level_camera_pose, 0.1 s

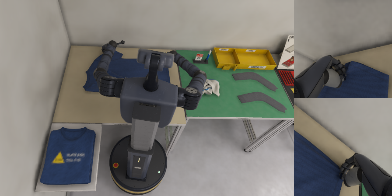R 280 1318 1299, -1 100 4, -3 -4 100, 0, tips 16 43 121, 21 58 125, 4 57 124, -13 55 122, -28 56 109. L -220 1324 1367, -2 100 4, 53 4 -85, 1, tips 16 -47 120, 20 -63 124, 4 -62 124, -13 -60 122, -28 -62 109. Base. Camera 1338, 7 82 56, 100 -9 0
R570830575499600504497496600000t500500500i500500500m500500500r500500500l500500500 L445831592498600504553504415001t500500500i500500500m500500500r500500500l500500500 B500500500

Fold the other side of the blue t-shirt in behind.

Rt500505498i500495498m500497499l500501500 L446832591498600503553503415000t500497499i500507498m501502499r500499500l500499500
